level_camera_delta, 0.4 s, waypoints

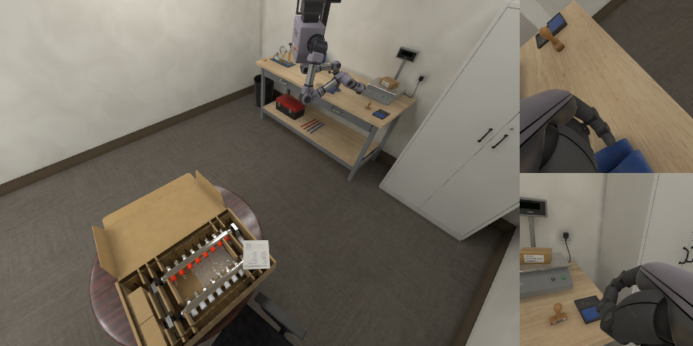R 800 890 1677, 21 83 51, 98 -20 -9, 0, tips 33 78 94, 26 110 121, 5 40 64, -11 37 59, -27 36 54. L 783 1118 2171, -15 97 20, -64 -25 72, 24, tips 15 -19 124, 23 -73 125, 5 -44 74, -11 -40 66, -27 -37 60. Base. Camera 1338, 1 75 66, 100 -1 0

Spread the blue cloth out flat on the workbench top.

R500500500t500500500i500501500m500500499r500500500l500500500 L496518503500500500501t500500500i500498500m500500500r500500500l500500500 B500500500
